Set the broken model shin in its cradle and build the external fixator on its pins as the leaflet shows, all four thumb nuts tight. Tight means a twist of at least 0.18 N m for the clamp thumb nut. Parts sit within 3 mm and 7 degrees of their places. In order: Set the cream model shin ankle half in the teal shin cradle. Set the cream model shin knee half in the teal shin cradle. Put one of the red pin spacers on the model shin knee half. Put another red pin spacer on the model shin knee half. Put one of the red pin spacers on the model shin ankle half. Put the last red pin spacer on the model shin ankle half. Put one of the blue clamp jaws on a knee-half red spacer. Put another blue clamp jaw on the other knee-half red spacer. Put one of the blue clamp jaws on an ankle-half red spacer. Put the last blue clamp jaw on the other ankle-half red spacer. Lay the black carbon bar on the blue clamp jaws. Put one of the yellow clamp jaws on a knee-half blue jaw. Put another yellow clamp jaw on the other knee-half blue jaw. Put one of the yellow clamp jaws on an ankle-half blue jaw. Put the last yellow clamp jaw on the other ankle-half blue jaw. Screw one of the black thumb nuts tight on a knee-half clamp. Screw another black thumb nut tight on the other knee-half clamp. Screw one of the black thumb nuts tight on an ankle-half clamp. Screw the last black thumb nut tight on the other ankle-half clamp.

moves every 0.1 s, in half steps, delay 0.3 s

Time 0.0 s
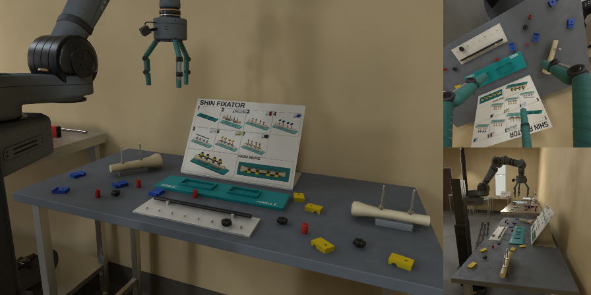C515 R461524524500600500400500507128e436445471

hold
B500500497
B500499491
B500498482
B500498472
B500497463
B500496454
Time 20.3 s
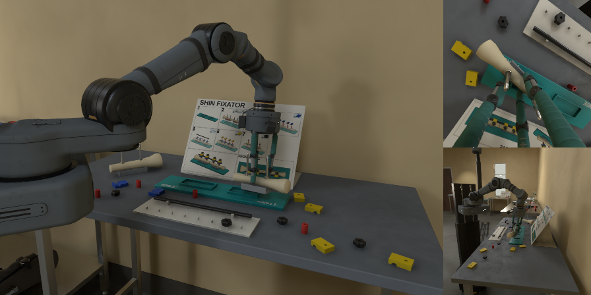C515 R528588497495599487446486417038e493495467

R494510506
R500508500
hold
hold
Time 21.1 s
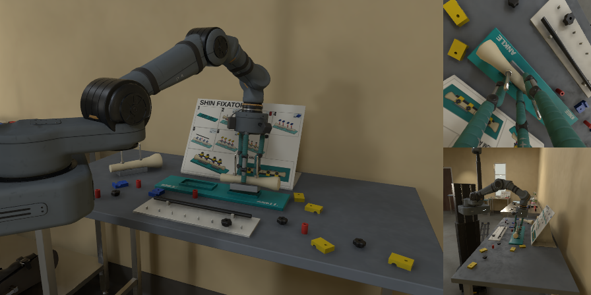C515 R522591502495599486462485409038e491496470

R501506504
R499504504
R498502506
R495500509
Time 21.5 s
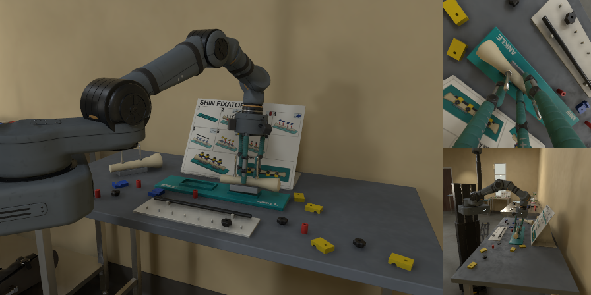C515 R522592503495599485462484409038e491497471

R494498511
R494500511
R498500506504498499500
R497502501510498501500
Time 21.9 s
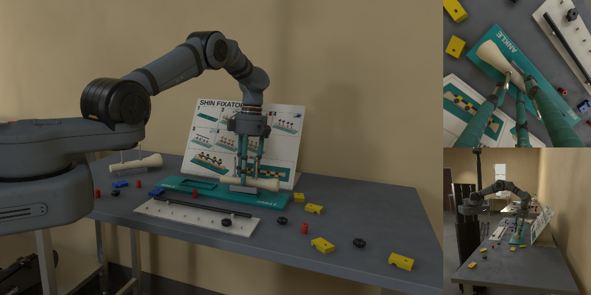C515 R521593504495599486462485409038e491498472

R496502501514500503500
R496502501512500502500
R498502499510500501500
R498504499508500501500
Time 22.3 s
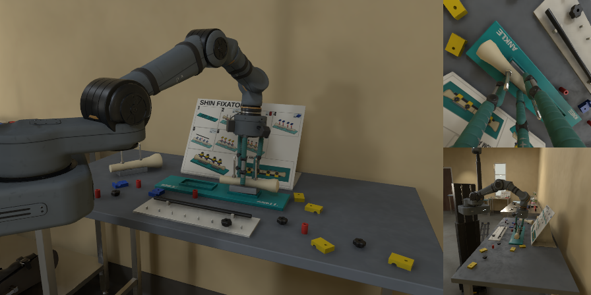C515 R521593504495599491462490408038e491496469

R499506497
R499504497
R499502497
hold
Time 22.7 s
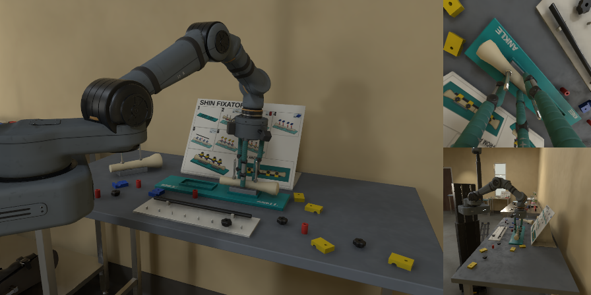C515 R521594503495600497462495408038e492493466

hold
R498502499500500500515
hold
hold
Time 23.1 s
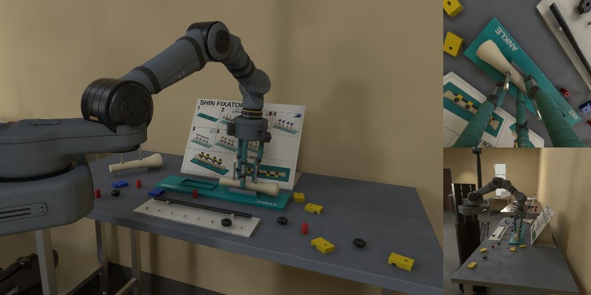C515 R521595503495600497462495408038e492493466

hold
hold
R502500501
R502490501
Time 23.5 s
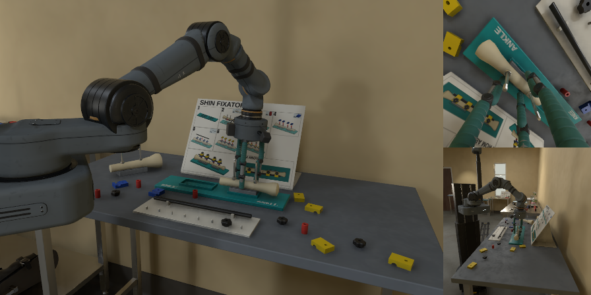C515 R521595503495600497462495408053e492493465

R500470500
R498446499
R498428499
R485426507500506500500
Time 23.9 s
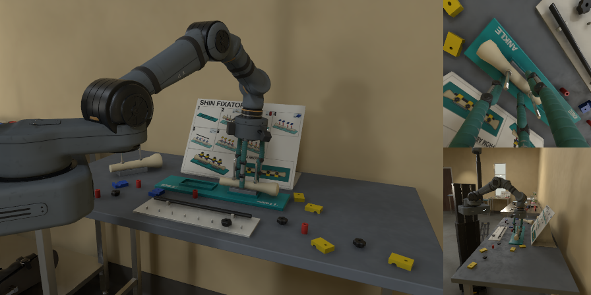C515 R521592503495600497462495408053e491492465

R459436519498516499500
R429450534496534499516
R402462548496556499500
R388474554497572497500
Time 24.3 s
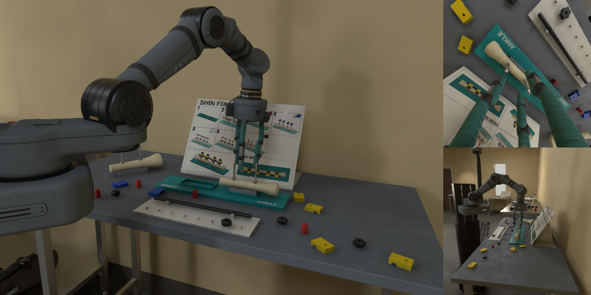C515 R517577505495600498457496410053e486484463

R383486554497578497500
R383494556497580497500
R384498557499580497500
R384500559499580497500
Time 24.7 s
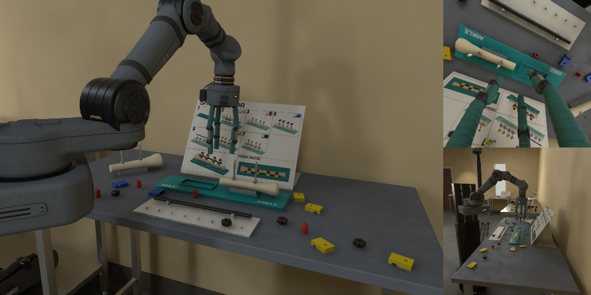C515 R494571516496600498419496442069e472477468

R386502557499580497500
R384502557501580498500
R384502557501580498500
R385502555501580498500
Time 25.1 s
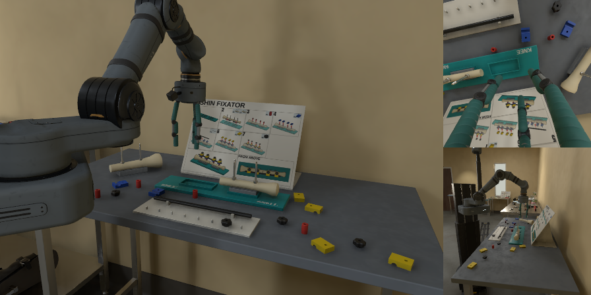C515 R469571529498600498400498499069e457476477

R383504556501582498500
R385506555501574498500
R395506552503562499500
R413506543503544499500
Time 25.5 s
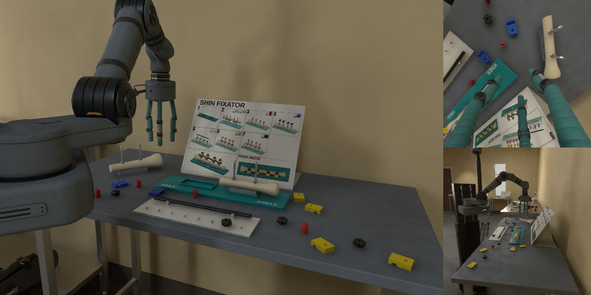C515 R443571541499600499417500556069e441478487

R436508530503524499500
R459508519502510501500
R476508513
R491506507
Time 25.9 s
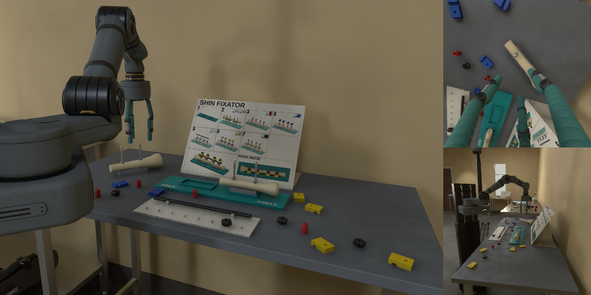C515 R424573551500600499441501581069e428483494

R497502503
hold
hold
R499516502
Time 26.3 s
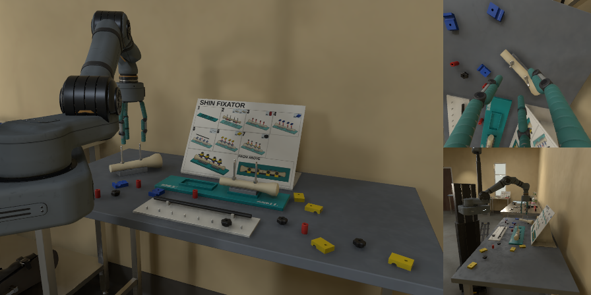C515 R421574553500600500442500582069e426485496

R497536503
R497552503
R497562501
R501566498
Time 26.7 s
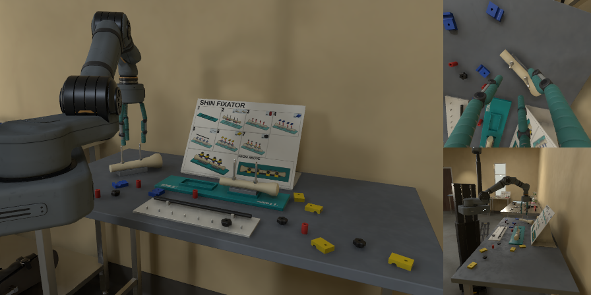C515 R420578553500600500442500582069e426486497

R503566499
R502554501
R500544500
R500528500
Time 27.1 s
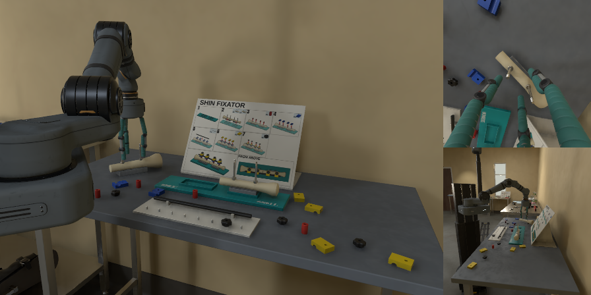C515 R420592553500600500442500582069e426493500

R500514500
R500506500
hold
hold
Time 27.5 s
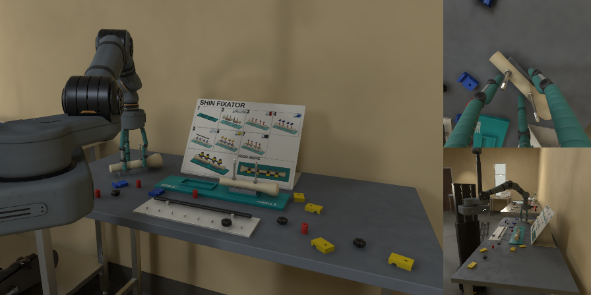C515 R420599553500600500442500582069e426496502

R500498500500500500467
hold
hold
hold
hold
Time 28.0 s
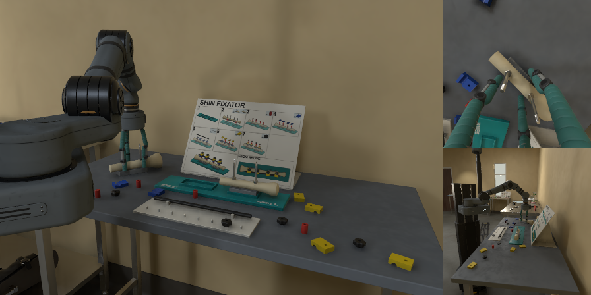C515 R420599553500600500442500582067e426496502

hold
hold
hold
hold
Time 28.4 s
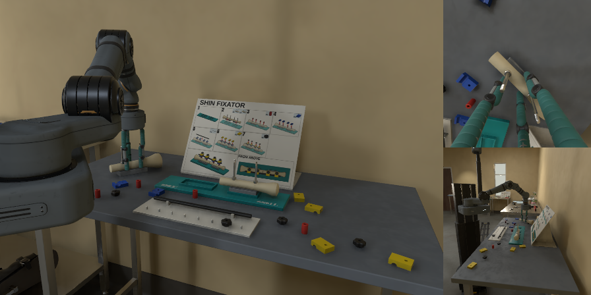C515 R420599553500600500442500582045e426496502

R500500500500500500490
hold
hold
hold
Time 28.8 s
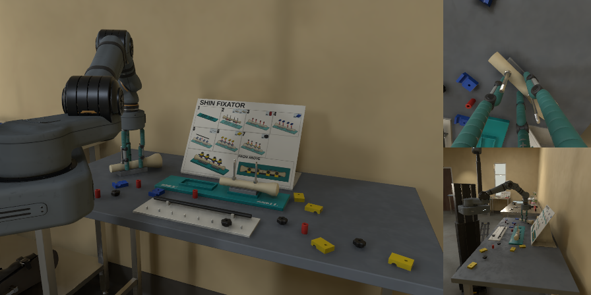C515 R420599553500600500442500582044e426496502

hold
R500482500
R503462499500498500500
R515444493500484500500
R529436483500468500500
R545440476499452502500
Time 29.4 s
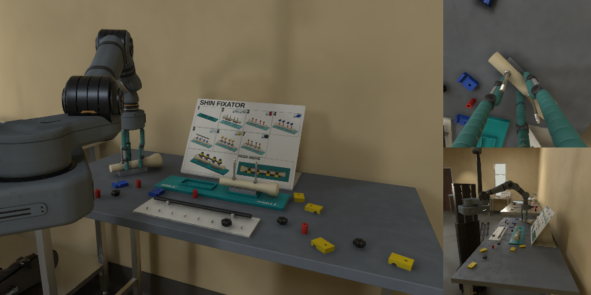C515 R421595553500600500442500581044e426494501

R557452469497438503500
R568466465497428503500
R572476460497424503500
R574482458499424504500
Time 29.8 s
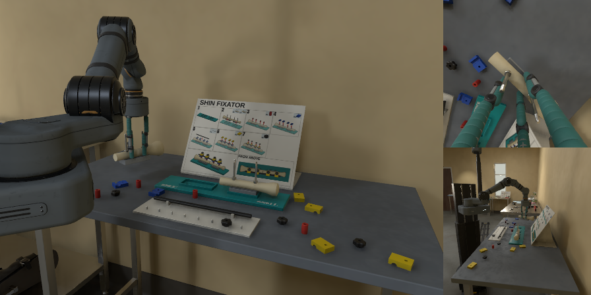C515 R428584549499600500421499562044e433486494

R576484459499424504500
R579488458499422504500
R579492458500422506500
R577496457500424506500
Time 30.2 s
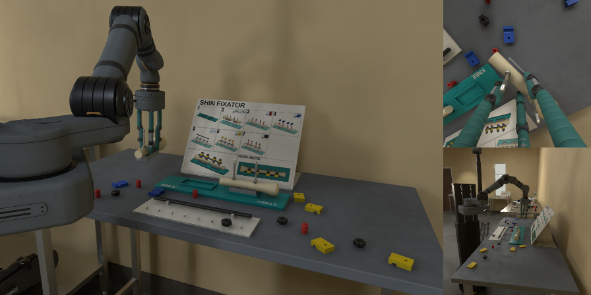C515 R443579540497600497400497509044e444481487

R577498457500424506500
R576502459502422507500
R576504459502424507500
R573510460502432507500
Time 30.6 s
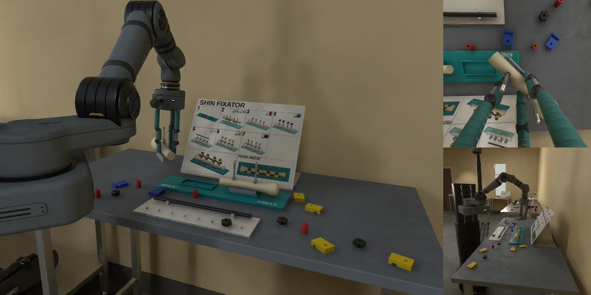C515 R460578531494600494412492452044e455479481

R566516464502444505500
R552526472501462503500
R535534480499480502500
R516540491
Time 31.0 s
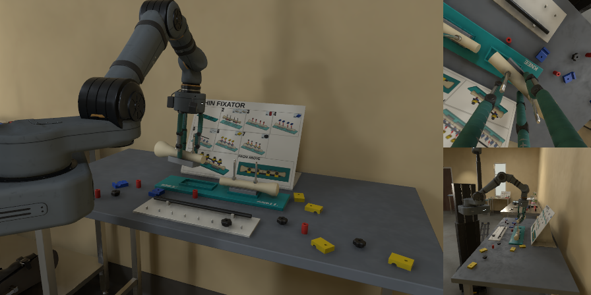C515 R478580521492599492454490412044e466481477

R503542497
R498530499
R500516500
R500506500502500501500
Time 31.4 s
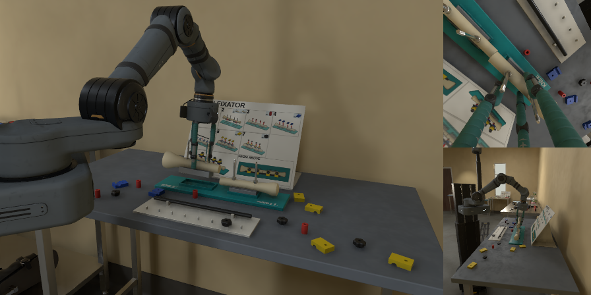C515 R483588518492599491462489408044e470485478

hold
hold
hold
R500498500
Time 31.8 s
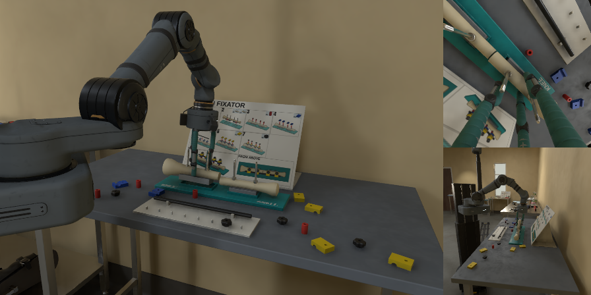C515 R483592518493599492462490408044e470486478

hold
R500502500
R500506500499502502500
R499508502
R501506503
R504504501
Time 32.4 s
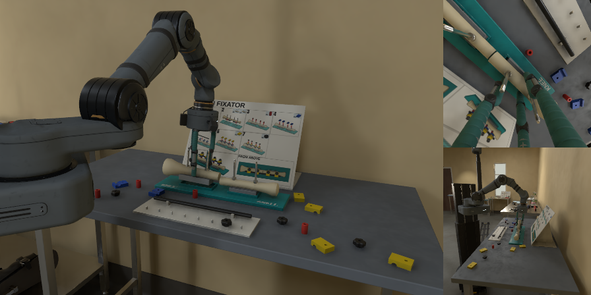C515 R483592518492599492462490408044e470487479

R508500501
R511500504
R511500504500500500500
R508500503501500498500
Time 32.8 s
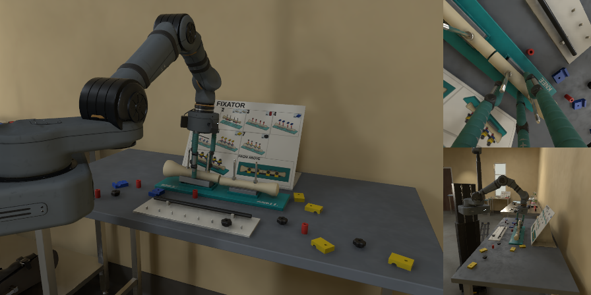C515 R484594519492599491462489408044e471488479

R506500500506500494500
R504502499509498493500
R504502499509498493500
R503504499508500494500
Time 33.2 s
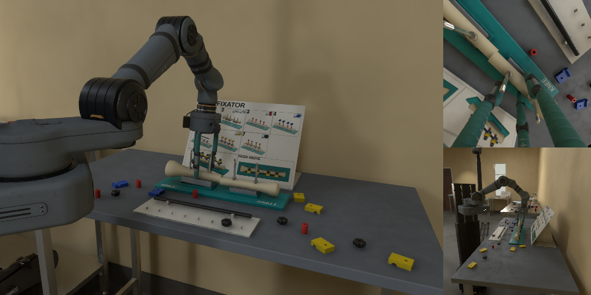C515 R485594519493599492461489409044e471488479

R501504498506500494500
R499504497504500495500
R499504497
R499504497
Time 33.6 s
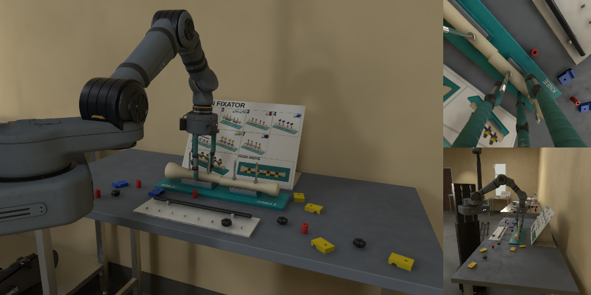C515 R485595519498600498461497408044e469485476

hold
hold
R500498500
hold
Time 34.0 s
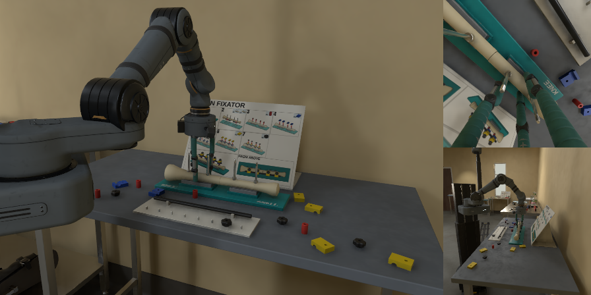C515 R484596518500600499461499408044e469484476

hold
hold
R500500500500500500515
hold
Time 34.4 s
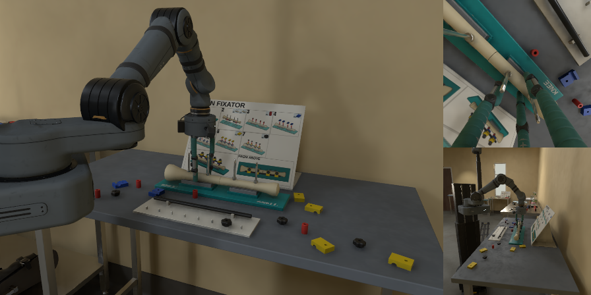C515 R484596518500600499461499408044e469485476

hold
hold
hold
hold
R500494500
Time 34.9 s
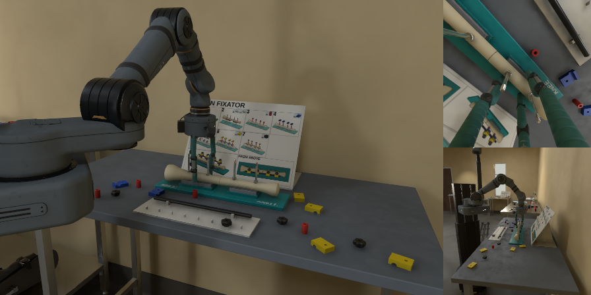C515 R484596518500600499461499408059e469485476

R498480499
R498458499
R498430499
R492414499
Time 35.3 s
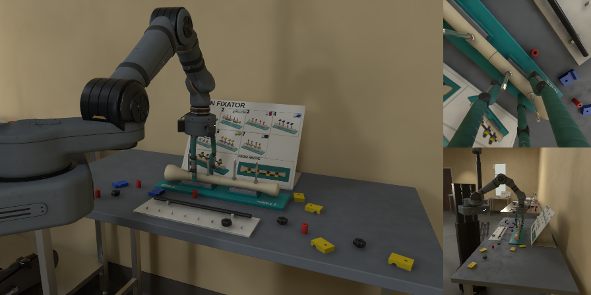C515 R484594518500600499460499408059e469483475

R477416500500498500500
R460430501500498500475
R439452500
R422472498
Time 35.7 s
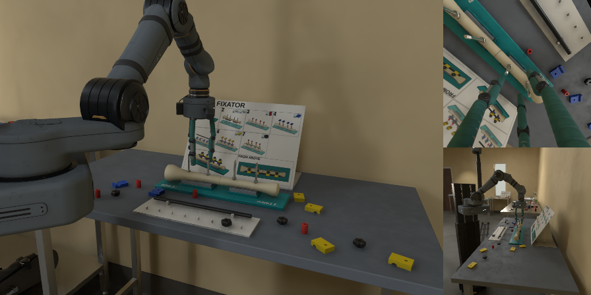C515 R482577518500600500461500408059e465475470

R410492498
R403504499
R401512499
R401522499
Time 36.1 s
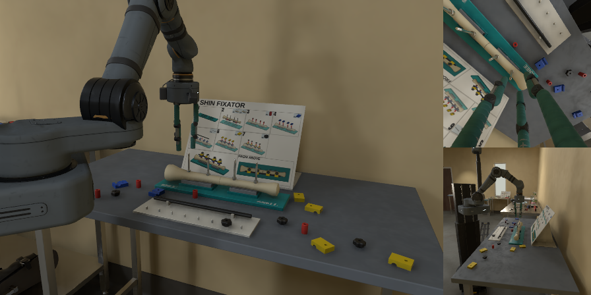C515 R466570518500600500461500408036e456469467

R405536498
R418550499
R436562501
R456566499
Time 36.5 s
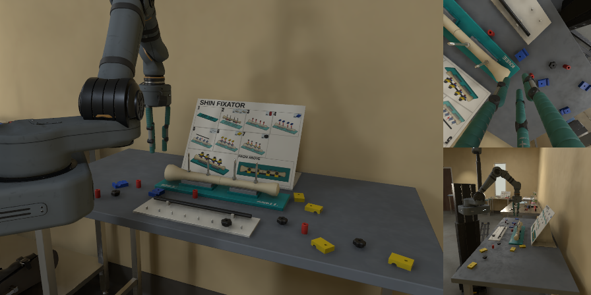C515 R445575518500600500461500408034e445468469

R475556500502500501500
R490540499
R498522499
R501512498
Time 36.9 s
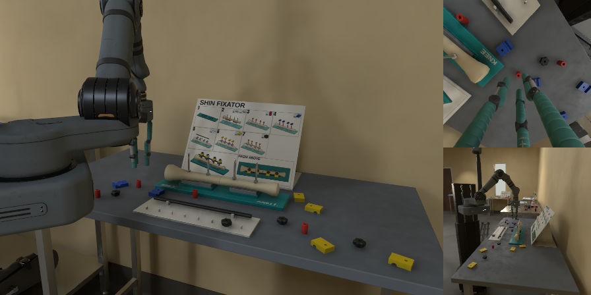C515 R434589518501600500461500408034e439474476

hold
R500502500
hold
hold
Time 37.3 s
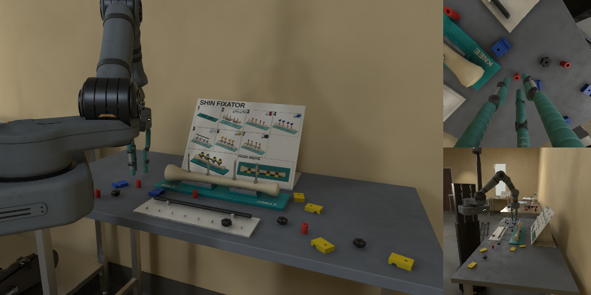C515 R434592518500600500461500408034e438475477

R502518501
R502536501
R500542500
R500540500
R500530500
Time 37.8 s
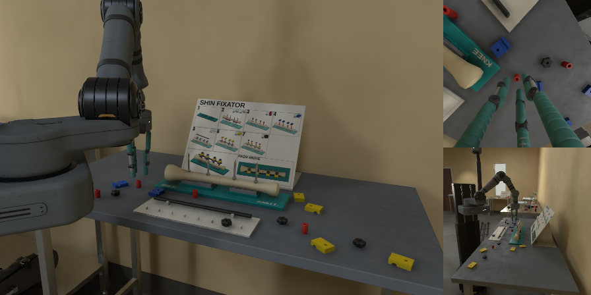C515 R434596518500600500461500408034e438478479

R500516500
R500506500
hold
hold
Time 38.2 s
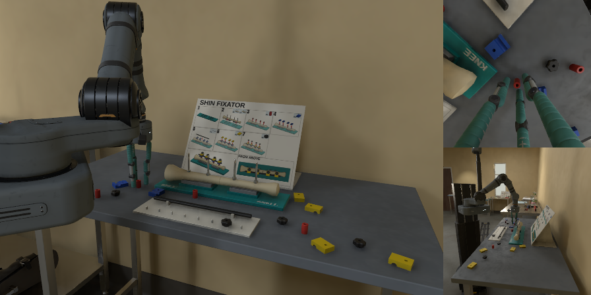C515 R434602518500600500461500408034e438481482

R500500500500500500475
hold
hold
hold
hold
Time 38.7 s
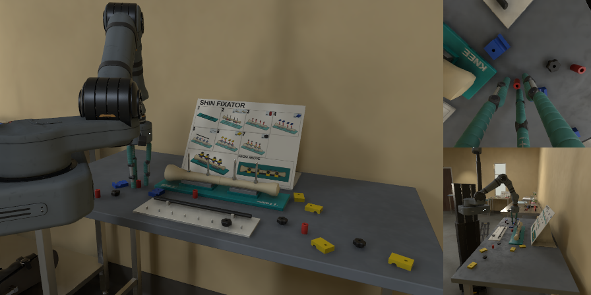C515 R434603518500600500461500408030e438482482

hold
hold
hold
hold
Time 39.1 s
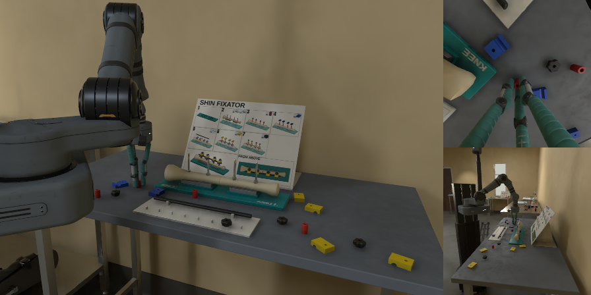C515 R434603518500600500461500408015e438482482

hold
R500482500
R502460501
R507434498
R515416499
R531412502
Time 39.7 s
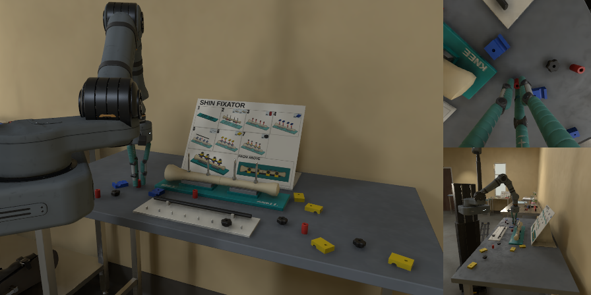C515 R434600518500600500461500408014e438479480

R549416505
R568428505
R582442503
R592458505
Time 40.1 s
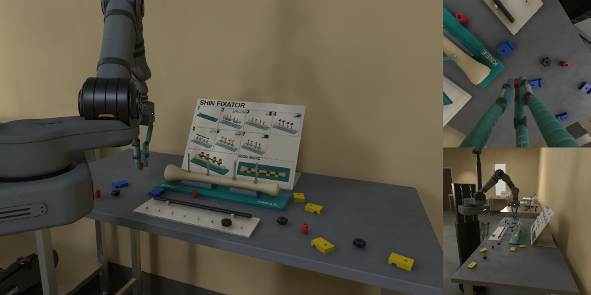C515 R439582518500600501461500408014e443470471

R597470507
R594486506
R587494505
R568500505
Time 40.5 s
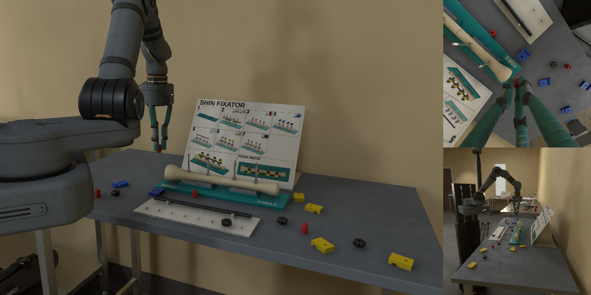C515 R457570519500600500461500408014e452468467

R546504501
R523508502
R506512500
hold
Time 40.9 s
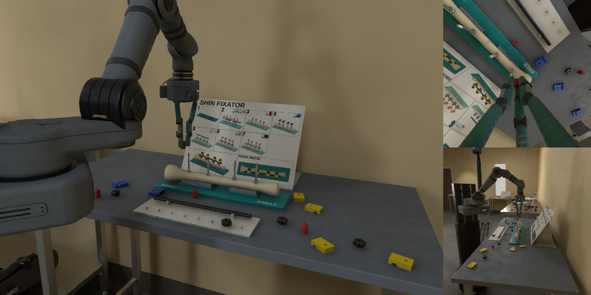C515 R473569520499600500461499408014e460471468

hold
hold
hold
R499504502
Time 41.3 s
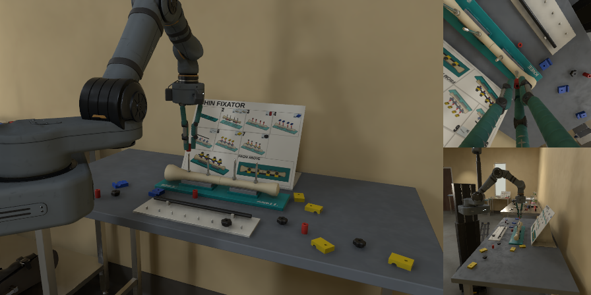C515 R475571520500600500461500408014e460471469

R501506503
R502508501
R500510500
R500510500
R500512500499500502500
